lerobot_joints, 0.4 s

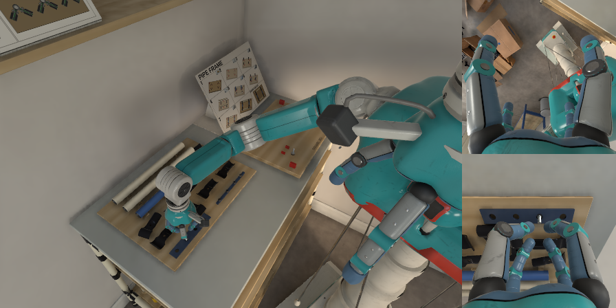R joints 31 48 -21 80 54 -96 41, 482 -434 876, 0 0 -100, 91 -42 0, 22, tips 0 -18 123, 18 0 123, 0 18 123, -18 0 123. L joints 133 18 -77 40 -56 115 -31, 418 -16 1393, 0 0 -100, 0 -100 0, 126, tips 0 73 123, 73 0 123, 0 -73 123, -73 0 123. Torso joints 523. Base. Camera 627 -1 1616, -43 -58 -70, -81 59 0
{"right_j1.pos": 31.2, "right_j2.pos": 47.6, "right_j3.pos": -21.3, "right_j4.pos": 80.0, "right_j5.pos": 53.7, "right_j6.pos": -96.2, "right_j7.pos": 40.7, "right_grip.pos": 18, "right_thumb_x.pos": 0.0, "right_thumb_y.pos": -17.9, "right_thumb_z.pos": 123.1, "right_index_x.pos": 18.1, "right_index_y.pos": 0.0, "right_index_z.pos": 123.3, "right_middle_x.pos": 0.0, "right_middle_y.pos": 17.9, "right_middle_z.pos": 123.5, "right_ring_x.pos": -17.6, "right_ring_y.pos": 0.0, "right_ring_z.pos": 122.9, "left_j1.pos": 132.5, "left_j2.pos": 18.3, "left_j3.pos": -76.6, "left_j4.pos": 40.2, "left_j5.pos": -56.3, "left_j6.pos": 115.2, "left_j7.pos": -31.5, "left_grip.pos": 100, "left_thumb_x.pos": 0.0, "left_thumb_y.pos": 72.7, "left_thumb_z.pos": 123.1, "left_index_x.pos": 72.8, "left_index_y.pos": 0.0, "left_index_z.pos": 123.1, "left_middle_x.pos": 0.0, "left_middle_y.pos": -72.8, "left_middle_z.pos": 123.1, "left_ring_x.pos": -72.8, "left_ring_y.pos": 0.0, "left_ring_z.pos": 123.1, "t1.pos": 522.6, "forward.pos": 0.0, "left.pos": 0.0, "turn_left.pos": 0.0}

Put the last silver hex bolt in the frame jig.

{"right_j1.pos": 30.2, "right_j2.pos": 44.9, "right_j3.pos": -23.2, "right_j4.pos": 75.2, "right_j5.pos": 51.4, "right_j6.pos": -91.2, "right_j7.pos": 38.4, "right_grip.pos": 18, "right_thumb_x.pos": 0.0, "right_thumb_y.pos": -18.0, "right_thumb_z.pos": 123.0, "right_index_x.pos": 18.2, "right_index_y.pos": 0.0, "right_index_z.pos": 123.3, "right_middle_x.pos": 0.0, "right_middle_y.pos": 17.5, "right_middle_z.pos": 123.5, "right_ring_x.pos": -17.7, "right_ring_y.pos": 0.0, "right_ring_z.pos": 122.9, "left_j1.pos": 132.5, "left_j2.pos": 18.3, "left_j3.pos": -76.6, "left_j4.pos": 40.2, "left_j5.pos": -56.3, "left_j6.pos": 115.1, "left_j7.pos": -31.5, "left_grip.pos": 100, "left_thumb_x.pos": 0.0, "left_thumb_y.pos": 72.7, "left_thumb_z.pos": 123.1, "left_index_x.pos": 72.8, "left_index_y.pos": 0.0, "left_index_z.pos": 123.1, "left_middle_x.pos": 0.0, "left_middle_y.pos": -72.8, "left_middle_z.pos": 123.1, "left_ring_x.pos": -72.8, "left_ring_y.pos": 0.0, "left_ring_z.pos": 123.1, "t1.pos": 522.5, "forward.pos": 0.1, "left.pos": 0.0, "turn_left.pos": 0.0}
